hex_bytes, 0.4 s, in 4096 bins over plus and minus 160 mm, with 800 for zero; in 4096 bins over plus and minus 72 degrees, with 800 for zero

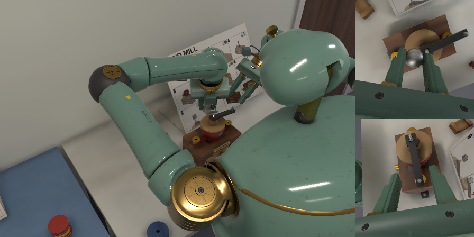R 180 730 874, -59 70 -41, -57 0 82, 43. L 77 712 810, -1 95 30, 100 1 2, 26. Base. Camera 1731, -2 69 73, 100 2 0

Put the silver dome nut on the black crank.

8008008008008008009BD80D8F27A17FE8067EED9C800800800
